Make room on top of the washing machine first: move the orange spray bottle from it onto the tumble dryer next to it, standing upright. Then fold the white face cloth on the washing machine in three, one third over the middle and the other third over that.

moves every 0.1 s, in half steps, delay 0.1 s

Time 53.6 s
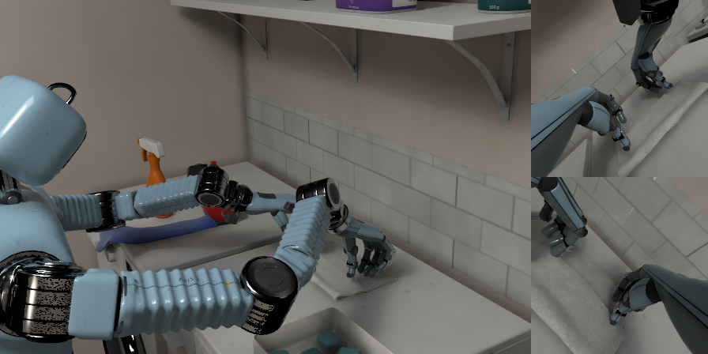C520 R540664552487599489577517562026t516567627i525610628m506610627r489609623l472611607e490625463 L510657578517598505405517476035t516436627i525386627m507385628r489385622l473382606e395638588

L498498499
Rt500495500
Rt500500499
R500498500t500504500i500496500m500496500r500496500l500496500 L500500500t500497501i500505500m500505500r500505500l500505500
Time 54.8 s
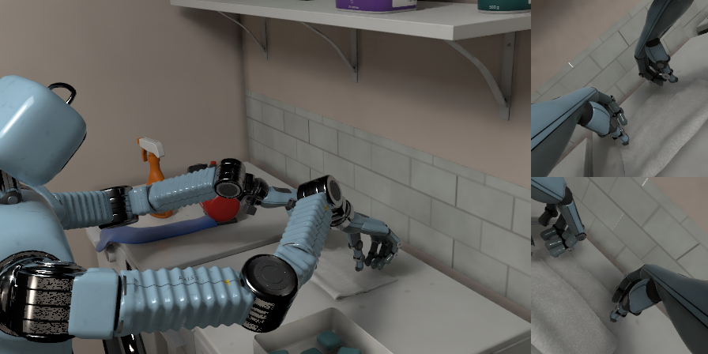C520 R544660553493600494580510560018t516573628i525607627m507608627r489609622l472611606e491624463 L518658584509600503405510471018t516427627i525393627m507392627r489391622l473389606e405634585

R513494505504504495500t500497500 L531502519498494506500t500502501
R516496505504504495500 L532500517498496506500t500504501
R516500505504504495500t500499500 L531502519499496504500
R513504505504502495500 L528504519499494504500t500501500
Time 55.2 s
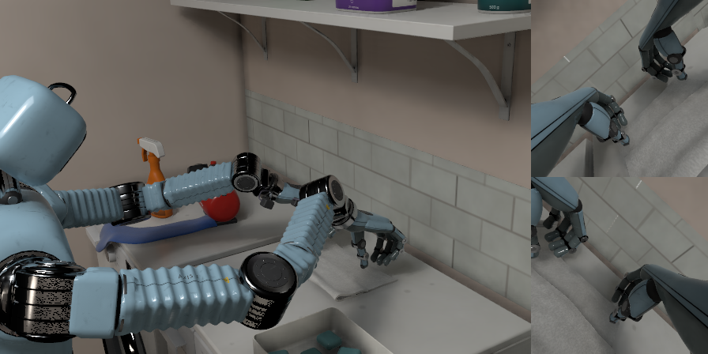C520 R547660554495600496581506558021t516570628i525607627m507608627r489609622l472611606e490624464 L524658588504600502405505468020t516429628i525393627m507392627r489391622l473389606e411632583

R512506507504502495500 L525508517500494503500
R513508505501502496500 L522512514500496503500
R512508504501502496500 L520514513499496502500
R510506503502502497500 L519514512499496502500
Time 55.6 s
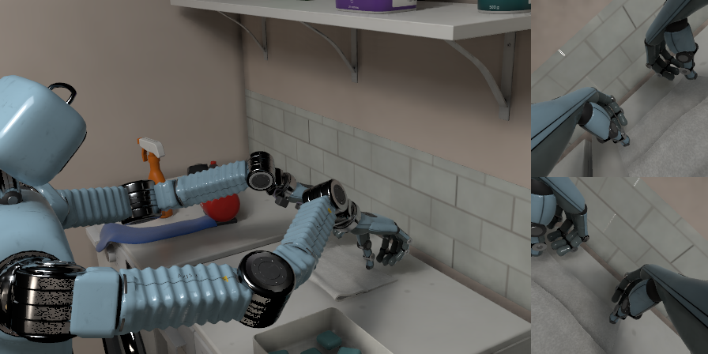C520 R551662556499600498582502557021t516570628i525607627m507608627r489609622l472611606e489624467 L530661592501600500407501464020t516429628i525393627m507392627r489391622l473389606e419630579

R509506502t500499500 L515512510500496503500
R509506502501502498500 L513510510
hold
R502500501501500498500 L500500503
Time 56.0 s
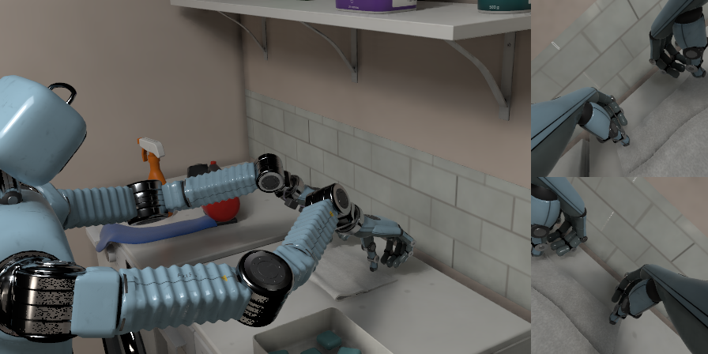C520 R553663557500600499583501556022t516569628i525607627m507608627r489609622l472611606e488624468 L533664594499600500407499463020t516429628i525393627m507392627r489391622l473389606e423629576

hold
hold
hold
hold
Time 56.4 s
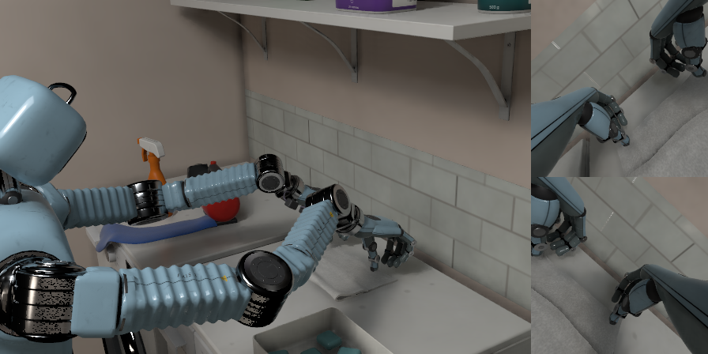C520 R553663557500600500583500556022t516569628i525607627m507608627r489609622l472611606e488625468 L533664594500600501407500463020t516429628i525393627m507392627r489391622l473389606e423629576

Rt500501500
Rt500500501
Rt500501500
R498500499t500499500
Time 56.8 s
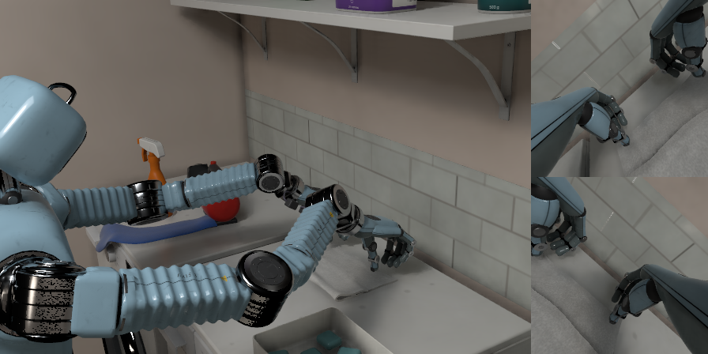C520 R553663557500600500583500556021t516570629i525607627m507608627r489609622l472611606e488625468 L533664594500600501407500463020t516429628i525393627m507392627r489391622l473389606e423629576

R497504498t500500499 L498504499
R497508498t500499500 L495510496
R497514498 L494514495498500499500
R494516498 L492514497
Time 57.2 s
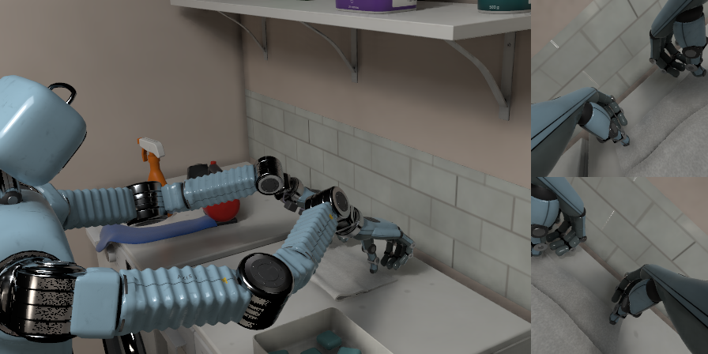C520 R553664556500600500583500556022t516569628i525607627m507608627r489609622l472611606e489625467 L532665594500600501407500463020t516429628i525393627m507392627r489391622l473389606e422630576

R496516499 L494516498
R498516499503500500500 L497516498
R498516499 L498516499
R500514497500500500500t500499500 L498516499
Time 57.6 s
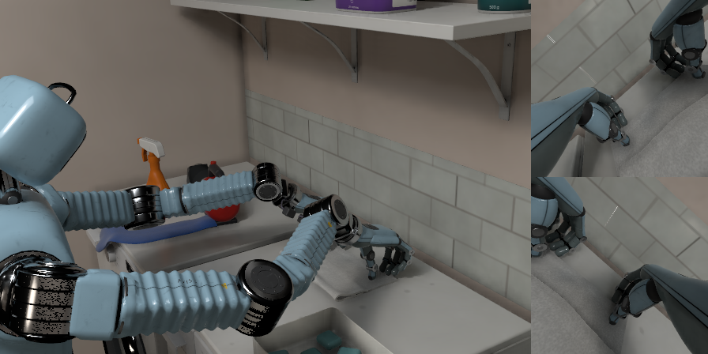C520 R552668556500600501583499556022t516569628i525607627m507608627r489609622l472611606e488628466 L531669593500600500407500463020t516429628i525393627m507392627r489391622l473389606e421632577

R498512499 L498514499
Lt500501500i500499500
R501510498t500500499 L500512500
Rt500499499 L500510500m499500500
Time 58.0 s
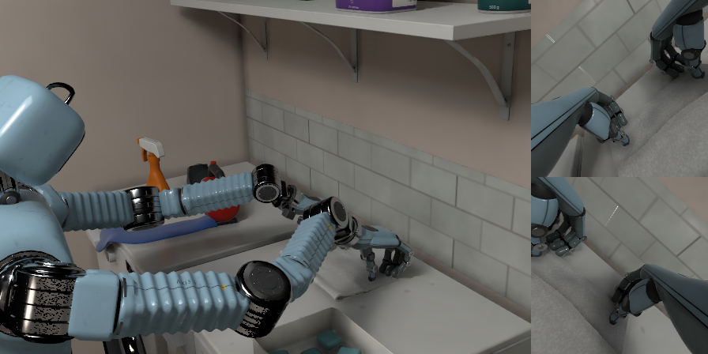C520 R552669556501600501583499556021t516569628i525607627m507608627r489609622l472611606e488628466 L531669593500600500407500463020t516429628i525392627m507392627r489391622l473389606e421633576

R501508498t500498499
Rt500496500
Rt500498500 L499508502t501502500
Rt500497501 Li500500501
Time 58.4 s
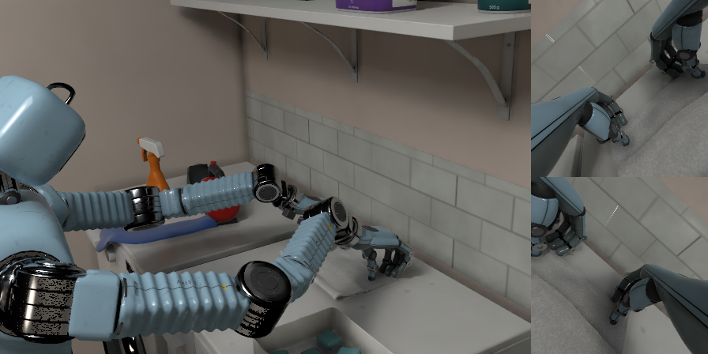C520 R552669556501600501583499556022t516568627i525607627m507607627r489609622l472611606e488629466 L531669593500600500407500463020t516429627i525392627m506392627r489391622l473389606e421632576

Lt500503501
Lt500503501
Ri499501500 L500508500t500503501m501500501
Lt500503501i500499500
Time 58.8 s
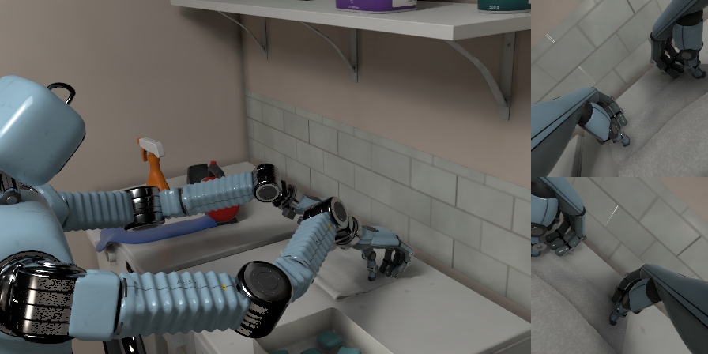C520 R552669556500600501583499556023t516568628i525607627m507607627r489609622l472611606e488629466 L531669593500600500407500463021t516430628i525393628m506392627r489391622l473389606e421632576

Rt500502498i500497500m500497500r500496500l500497500 Lt500498500i500503500m500503500r500503500l500503500
Rt500506498i501496500m500495500r500495500l500495500 Lt500490499i500505500m500505500r500505500l500505500
Rt500506499i501496500r500495500l500495500 Lt500489498i500505500m500505500r500505500l500505500
Ri500495500m500495500r500495500l500495500 Lt500496499i500505500m500505500r500505500l500505500
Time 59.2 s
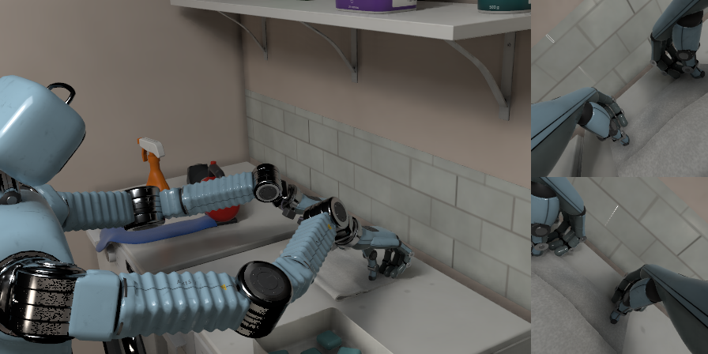C520 R552669556500600501583499556016t516571626i525605627m507604627r489605622l472608606e488629466 L531669593500600500407500463013t516426628i525396628m507396627r489395622l473393606e421632576

Ri500495500m500495500r500495500l500495500 Lt500496499i500505500m500505500r500505500l500505500
Ri500495500m500495500r500495500l500495500 Lt500494498i500505500m500505500r500505500l500505500
Rt501500500i500495501m500495501r500495500l500495500 Li500505500m500505500r500505500l500505500
Rt500505500i500495501m500495501r500495500l500495500 Li500505500m500505500r500505500l500505500
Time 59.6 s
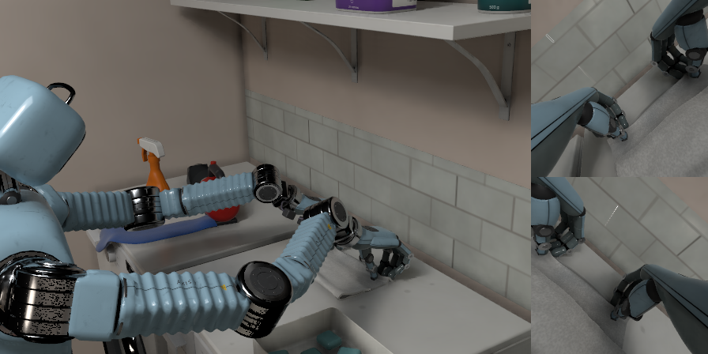C520 R552669556500600501583499556006t516575626i525598627m507597627r489598622l472601606e488629466 L531669593501600500407500463001t516419626i525402628m507402628r489402622l472400606e421633576

Ri500495500m500495500r500495500l500495500 Lt501500500i500501500m500506500r500505500l500505500
Ri500494500m500494500r500495500l500494500 Lt501498499i499502499m500501499r500505500l500504500
Rt500498500i499497499m500499499r500495500 L499510502t501495499i499503499m500501499l500503500
Rt501507498i499497499m500498499 Lt501493498i499504499m499502499
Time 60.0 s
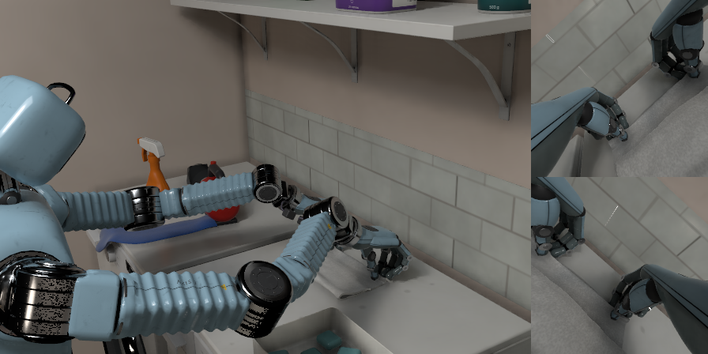C520 R552669556500600501583499556001t516576627i526594628m507594628r489591622l472594607e488628466 L531669593501600500407501463001t516420626i525403627m507403627r489408622l472405606e421633576

Rt501510497i499496499m499497499
Rt501510497i499496499
hold
hold
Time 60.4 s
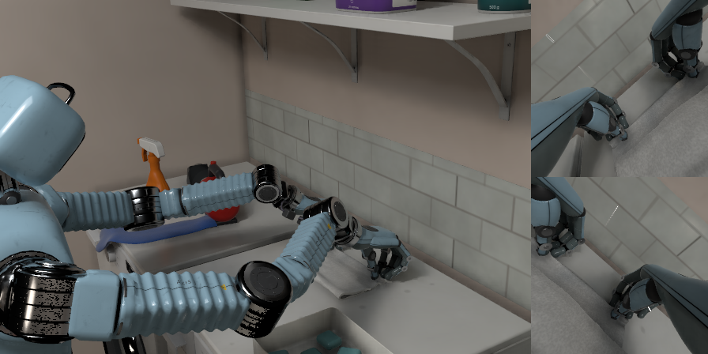C520 R552669556500600501583499556000t516577627i525594627m506594627r489590622l472593607e488629466 L531669593501600500407501463000t516419626i525403627m506403627r489409622l472406606e421633576

R501502498 L498502499500498500500
R498496499501500498500 L497496498
R497490498502500497500 L496490499501500498500
R494484495501500496500 L494484498502500497500
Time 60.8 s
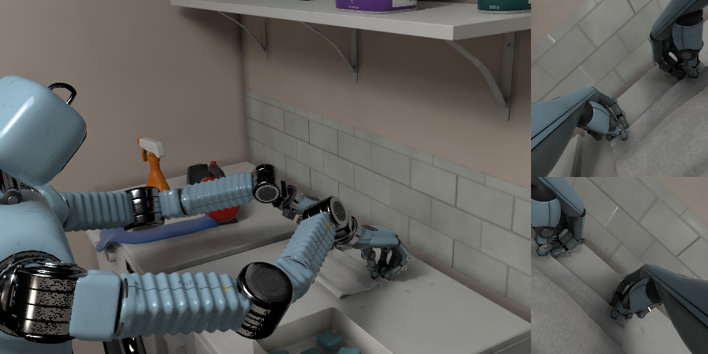C520 R552668556501600501583499556000t516578627i525594627m506594628r489590622l472593607e488629466 L531669593501600500407501462000t516419626i525403627m506403628r489409622l472406606e420633577

R491482495501500496500 L494482498504500495500
R491484495502500497500 L495482496504500495500
R492484494504500495500 L494484495501500496500
R491482493504500495500 L489486494502500494500
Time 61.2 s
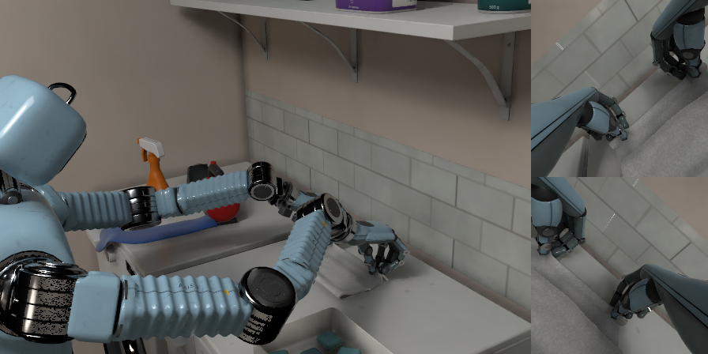C520 R550664555504600503583495556000t516578627i525594627m506594628r489590622l472593607e489629463 L530665592504600502408505462000t516419626i525403627m506403628r489409622l472406606e418633578

R488484493504500495500 L488486493502500494500
R487486495505498494500 L488484493502502494500
R485490493504498495500 L488486493502502494500
R485490493504500495500 L485488493503500492500
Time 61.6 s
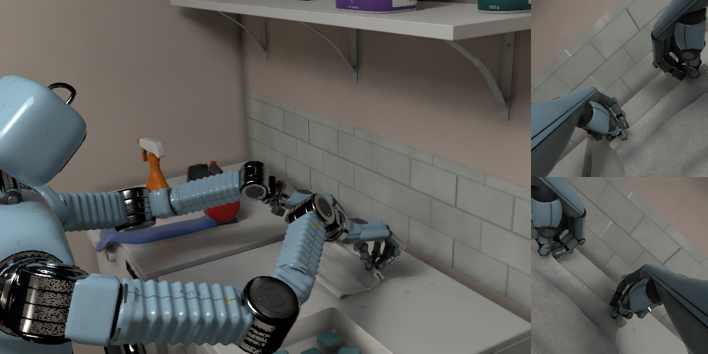C520 R548661554509599506582489556000t516578627i525594627m506594628r489590622l472593607e490631458 L528662591509599504408510463000t516419626i525403627m506403628r489409622l472406606e415634580

R485492493504500495500 L483490492502502494500
R486496492502498494500 L485492490502502494500
R488496493504498495500 L488492493502502494500
R489496494502498497500 L489498494
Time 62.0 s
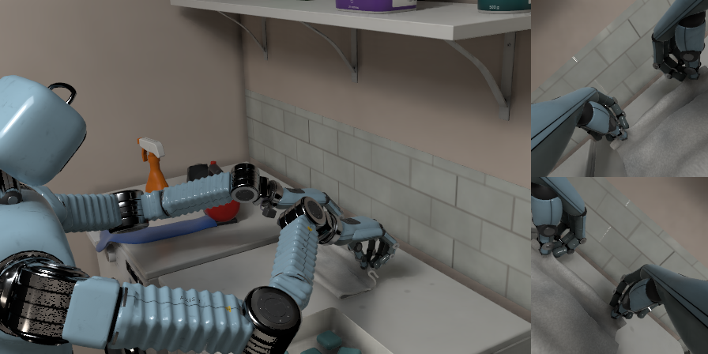C520 R545660553513599509581484556000t516578627i525594627m506594628r489590622l472593607e490633454 L525659589514599506408516464000t516419626i525403627m506403628r489409622l472406606e410636582

R492498497 L495498496500500497500
hold
hold
hold
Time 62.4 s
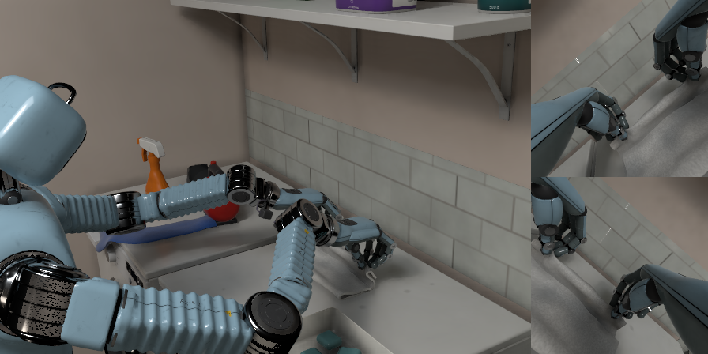C520 R544659552514599510581483557000t516578627i525594628m506594628r489590622l472593607e491635453 L524659589516598506408517464000t516419626i525403627m506403628r489409622l472406606e408637583

hold
R496498499501500498500 L495500496
R492500497502500497500 L492500494501502498500
R489500494502500497500 L489500494502502497500
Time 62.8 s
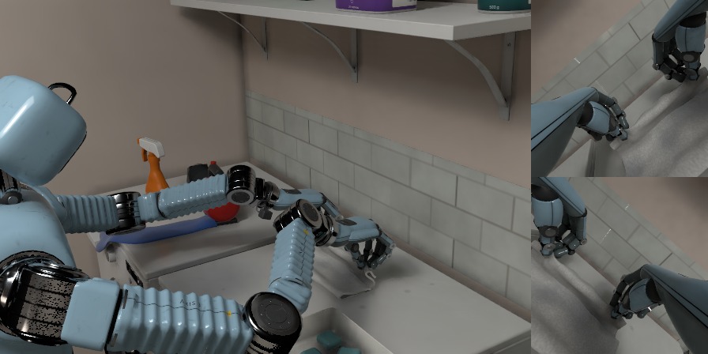C520 R543659552515598511580481556000t516578627i525594628m506594628r489590622l472593607e490635452 L523659588517598507408518465000t516419626i525403627m506403628r489409622l472406606e407638583

R486500492502498497500 L489502494501500496500
R487500490504498495500 L488502493502500494500
R487502490504500495500 L483504492502502494500
R485502490504500495500 L483504492502502494500
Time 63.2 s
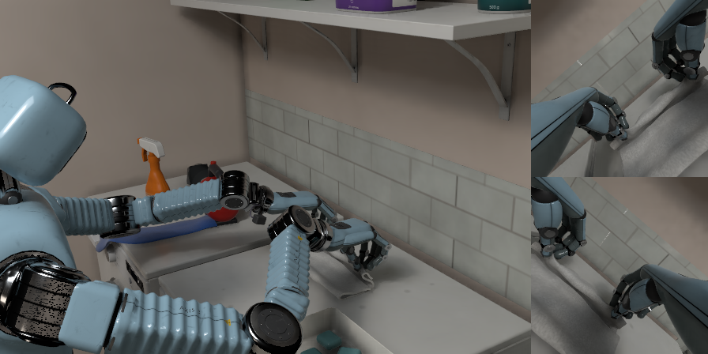C520 R540659550518597513579477556000t516578627i525594628m506594628r489590622l472593607e490638448 L521660587521597508409522466000t516419626i525403627m506403628r489409622l472406606e403640583

R483502492504498495500 L482506491501502496500
R482502491504498495500e501508483 L482506491501502496500
R482502491504500495500 L483506492502502494500
R485504490504500495500 L483508492
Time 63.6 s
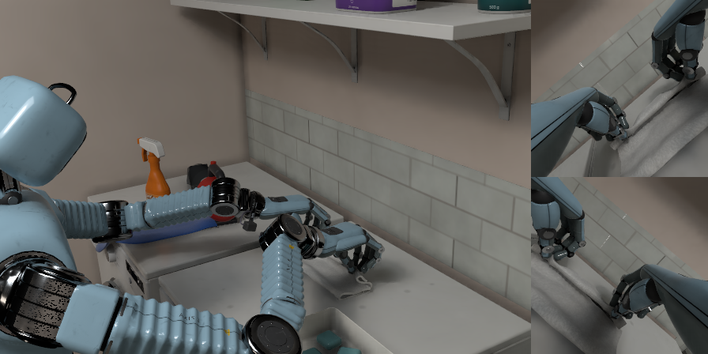C520 R537660549522596516578473556000t516578627i525594628m506594628r489590622l472593607e490640445 L517661585524597509409526467000t516419626i525403627m506403628r489409622l472406606e400643584

R483508492502498497500 L485508490502502497500
R483508492502498497500 L486508492502502497500
R486510492501498496500 L488508493501500496500
R488510493 L488508493501500496500
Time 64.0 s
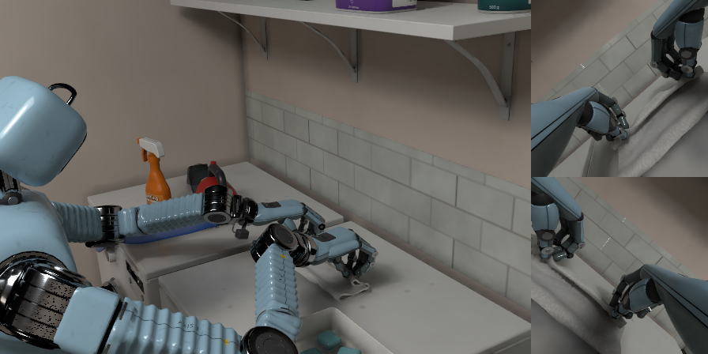C520 R534661547525595518577469556000t516578627i525594628m506594628r489590622l472593607e489643442 L514663584527596510410529468000t516419626i525403627m506403628r489409622l472406606e395646584

R489508494501500498500 L489506491e486504502
R491506495 L491506495501502498500e488502503
R494506495501498498500 L494506495e490506500
R497504498501498498500 L495504496500500497500e493504499
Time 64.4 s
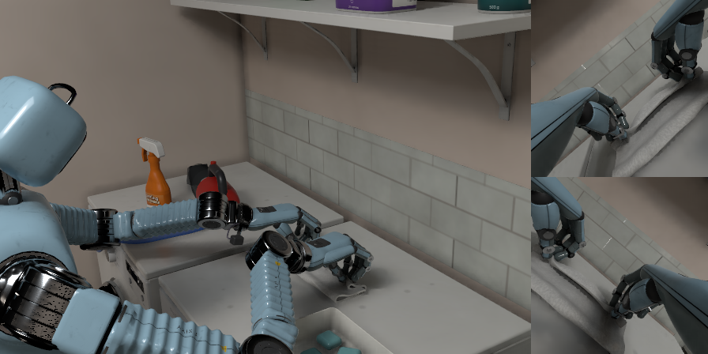C520 R532663546526595519576468557000t516578627i525594628m506594628r489590622l472593607e488646440 L512664582530595511410531469000t516419626i525403628m506403628r489409622l472406606e392648584

Le497500500
hold
hold
hold
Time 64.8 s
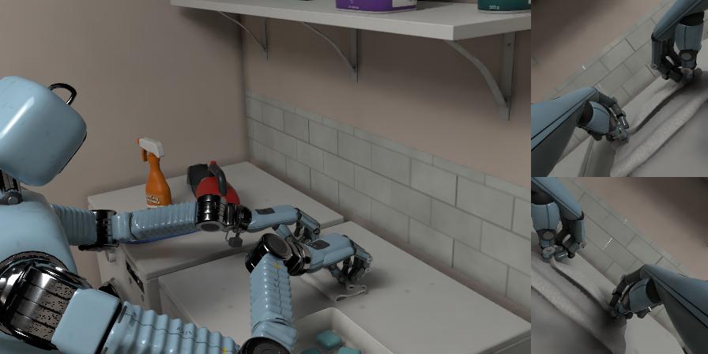C520 R532663546526594520575467557000t516578627i525594628m506594628r489590622l472593607e487646439 L512665582531595511411532469000t516419626i525403628m506403628r489409622l472406606e391648584

hold
hold
hold
hold
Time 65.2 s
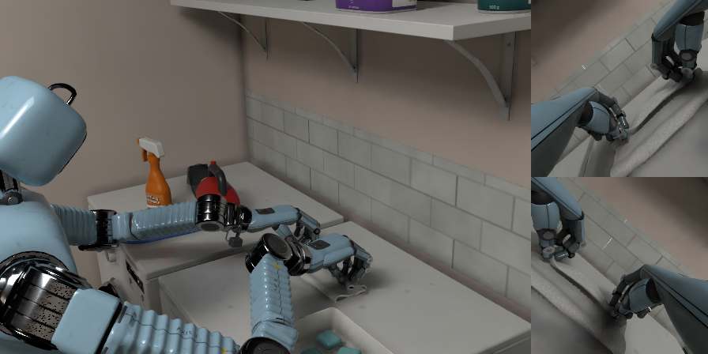C520 R532663546526594520575467557000t516578627i525594628m506594628r489590622l472593607e487646439 L512665582530595511411532469000t516419626i525403628m506403628r489409622l472406606e391648584

hold
hold
hold
hold
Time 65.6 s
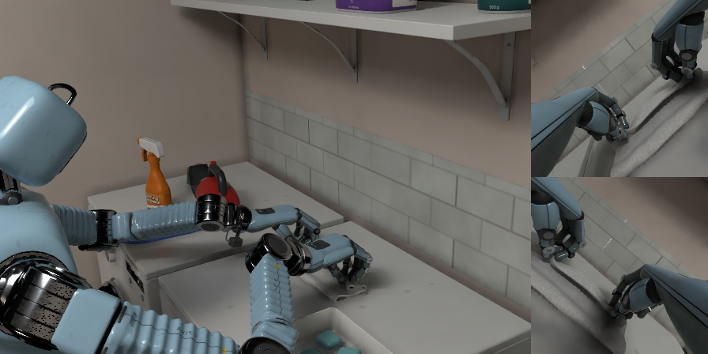C520 R532663546526594520575467557000t516578627i525594628m506594628r489590622l472593607e487646439 L512665582530595511411532469000t516419626i525403628m506403628r489409622l472406606e391648584

hold
hold
hold
hold
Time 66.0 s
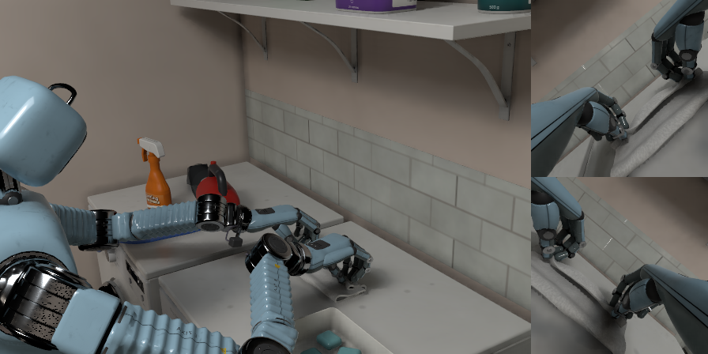C520 R532663546526594520575467557000t516578627i525594628m506594628r489590622l472593607e487646439 L512665582530595511411532469000t516419626i525403628m506403628r489409622l472406606e391648584

hold
hold
hold
hold
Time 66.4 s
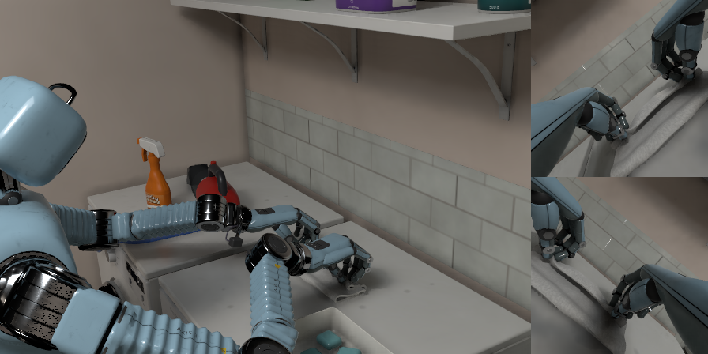C520 R532663546526594520575467557000t516578627i525594628m506594628r489590622l472593607e487646439 L512665582530595511411532469000t516419626i525403628m506403628r489409622l472406606e391648584

hold
hold
hold
hold
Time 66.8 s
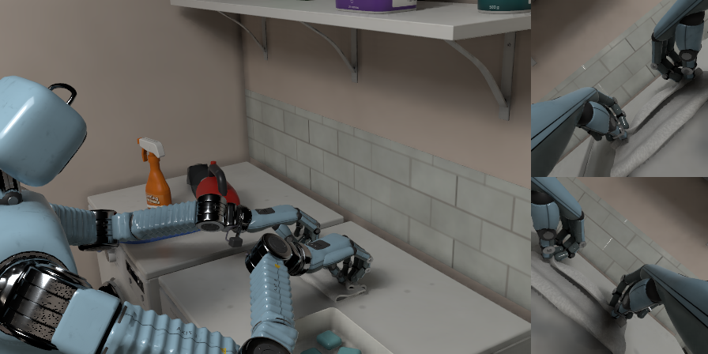C520 R532663546526594520575467557000t516578627i525594628m506594628r489590622l472593607e487646439 L512665582530595511411532469000t516419626i525403628m506403628r489409622l472406606e391648584

hold
hold
hold
hold
